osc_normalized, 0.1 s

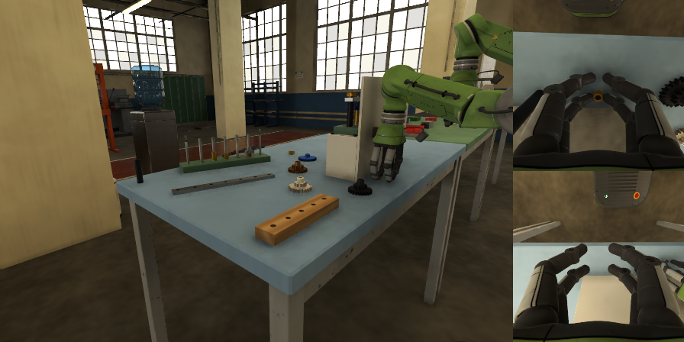R 306 -195 1013, 0 0 -100, -1 100 0, 30, tips 18 -23 147, 18 23 147, -18 23 147, -18 -22 146. L 419 50 877, 5 0 -100, 1 100 0, 9, tips 18 13 146, 18 -12 146, -18 -16 147, -18 15 147. Base. Camera 141 862 1118, 67 -69 -27, -72 -69 -3

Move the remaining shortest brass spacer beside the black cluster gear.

[0.000, 0.000, 0.000, 0.000, 0.000, 0.000, 0.53, 0.000, 0.000, 0.000, 0.000, 0.000, 0.000, 0.000, 0.000, 0.000, 0.000, 0.000, 0.000, -0.005, 0.004, 0.011, 0.000, 0.000, 0.000, 0.81, 0.000, 0.000, 0.000, 0.000, 0.000, 0.000, 0.000, 0.006, -0.001, 0.000, 0.000, 0.000, 0.000, 0.000, 0.000]
